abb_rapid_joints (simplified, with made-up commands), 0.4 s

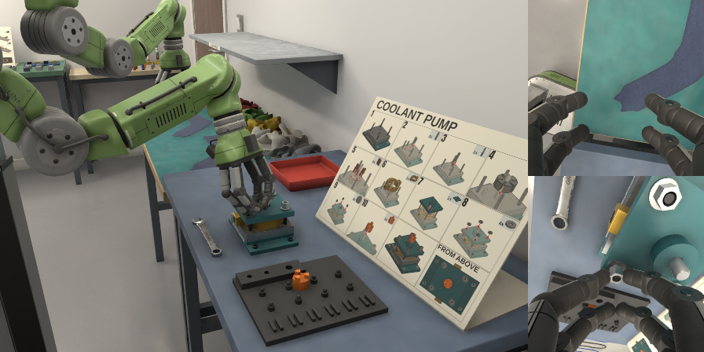R joints -26 -14 35 87 112 128 116, 459 -112 96, 24 -29 -93, 77 63 0, 9, tips 18 -12 147, 18 14 146, -18 7 144, -18 -9 145. L joints 59 -9 61 62 117 151 -99, 296 561 172, 0 0 -100, 92 39 0, 55, tips 19 35 146, 18 -36 146, -18 -35 147, -18 35 146. Torso joints 848. Base. Camera 369 -899 481, 13 92 -38, 99 -14 -1
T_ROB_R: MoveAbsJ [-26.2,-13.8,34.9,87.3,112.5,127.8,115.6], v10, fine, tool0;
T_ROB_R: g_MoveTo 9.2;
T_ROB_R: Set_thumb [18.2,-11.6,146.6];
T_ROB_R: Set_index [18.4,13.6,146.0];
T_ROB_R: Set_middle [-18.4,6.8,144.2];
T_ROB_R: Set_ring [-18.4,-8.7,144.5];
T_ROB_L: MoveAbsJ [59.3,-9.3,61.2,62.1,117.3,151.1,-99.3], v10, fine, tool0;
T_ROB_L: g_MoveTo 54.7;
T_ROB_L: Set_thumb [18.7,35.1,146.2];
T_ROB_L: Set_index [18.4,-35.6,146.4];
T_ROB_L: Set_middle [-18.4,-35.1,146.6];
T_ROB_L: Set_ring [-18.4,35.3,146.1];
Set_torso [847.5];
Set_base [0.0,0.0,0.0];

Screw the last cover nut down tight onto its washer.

T_ROB_R: MoveAbsJ [-24.1,-2.1,36.9,69.6,91.0,158.6,139.9], v200, fine, tool0;
T_ROB_R: g_MoveTo 0.0;
T_ROB_R: Set_thumb [18.1,-4.6,143.6];
T_ROB_R: Set_index [18.4,3.6,141.9];
T_ROB_R: Set_middle [-18.4,3.0,142.1];
T_ROB_R: Set_ring [-18.4,-3.7,142.4];
T_ROB_L: MoveAbsJ [59.3,-9.6,61.5,62.2,117.1,151.2,-99.4], v10, fine, tool0;
T_ROB_L: Set_thumb [18.7,34.9,146.2];
T_ROB_L: Set_index [18.4,-36.2,146.3];
T_ROB_L: Set_middle [-18.4,-34.9,146.6];
T_ROB_L: Set_ring [-18.4,35.4,146.2];
Set_base [0.2,-0.1,0.0];
